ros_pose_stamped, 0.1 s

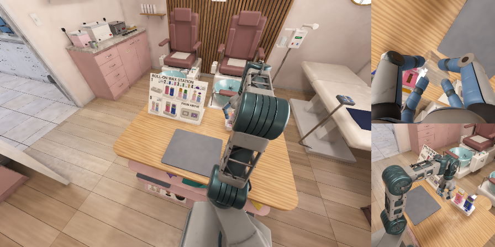R 556 91 1071, -1 0 -100, 24 97 0, 52, tips 0 -34 157, 26 0 156, 0 37 157, -25 0 155. Base. Camera 15 188 1566, 64 21 -74, 31 -95 0
pose: {position: {x: 0.5564, y: 0.0910, z: 1.0708}, orientation: {x: -0.123, y: -0.992, z: 0.000, w: 0.003}}
gripper: {position: 0.0523}
thumb: {thumb_x: 0.0000, thumb_y: -0.0343, thumb_z: 0.1568}
index: {index_x: 0.0257, index_y: 0.0000, index_z: 0.1557}
middle: {middle_x: 0.0000, middle_y: 0.0370, middle_z: 0.1575}
ring: {ring_x: -0.0255, ring_y: 0.0000, ring_z: 0.1554}
base: {forward: 0.0000, left: 0.0000, turn_left: 0.000}

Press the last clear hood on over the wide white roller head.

pose: {position: {x: 0.6112, y: 0.0692, z: 1.0947}, orientation: {x: -0.062, y: -0.998, z: -0.001, w: -0.001}}
gripper: {position: 0.0378}
thumb: {thumb_x: 0.0000, thumb_y: -0.0025, thumb_z: 0.1409}
index: {index_x: -0.0103, index_y: 0.0000, index_z: 0.1317}
middle: {middle_x: 0.0000, middle_y: -0.0110, middle_z: 0.1285}
ring: {ring_x: 0.0096, ring_y: 0.0000, ring_z: 0.1324}
base: {forward: 0.0001, left: 0.0000, turn_left: 0.000}
